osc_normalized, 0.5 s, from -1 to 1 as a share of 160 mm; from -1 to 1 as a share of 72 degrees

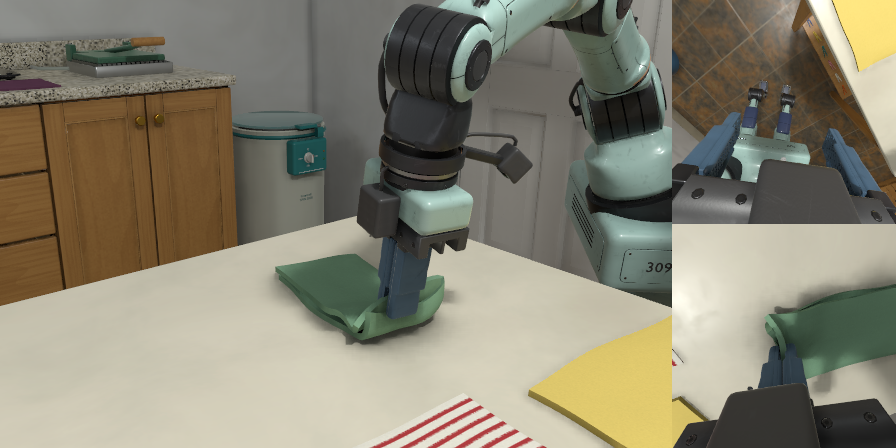R 412 -484 36, -16 -11 -98, -81 -55 19, 5. L 295 -40 251, 0 0 -100, 0 -100 0, 94. Camera 989 -483 299, -94 -9 -32, -10 99 0

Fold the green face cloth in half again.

[-0.330, -0.225, 0.316, 0.145, -0.214, 0.001, 0.90, 0.000, 0.000, 0.000, 0.000, 0.000, 0.000, -1.00]
